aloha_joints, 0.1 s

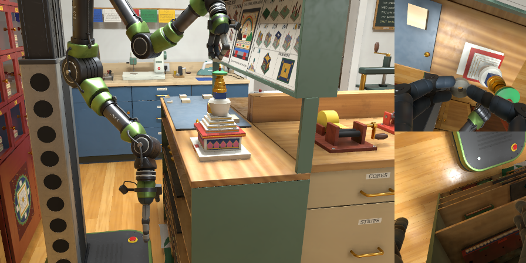R joints 45 -17 75 -32 -45 -103, 229 -388 686, 8 20 -98, 19 96 21, 126, tips 0 -88 137, 12 87 138, -12 87 138. L joints -38 30 100 25 -97 150, 492 -161 1160, 0 1 -100, 19 -98 -1, 17, tips 0 17 129, 12 -15 131, -12 -19 131. Torso joints 758. Base. Camera 202 -1360 1277, 17 94 -30, 98 -18 1
[-0.665, 0.520, 1.749, 0.439, -1.699, 2.609, 0.13, 0.000, 0.017, 0.129, 0.012, -0.015, 0.131, -0.012, -0.019, 0.131, 0.784, -0.290, 1.315, -0.551, -0.792, -1.790, 1.00, 0.000, -0.088, 0.137, 0.012, 0.087, 0.138, -0.012, 0.087, 0.138, 0.758, 0.000, 0.000, 0.000]

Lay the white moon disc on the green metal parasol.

[-0.766, 0.627, 1.613, 0.388, -1.637, 2.666, 0.02, 0.000, 0.010, 0.125, 0.012, -0.012, 0.129, -0.012, -0.012, 0.128, 0.783, -0.290, 1.315, -0.553, -0.793, -1.789, 1.00, 0.000, -0.088, 0.137, 0.012, 0.087, 0.138, -0.012, 0.087, 0.138, 0.758, 0.000, 0.000, 0.000]
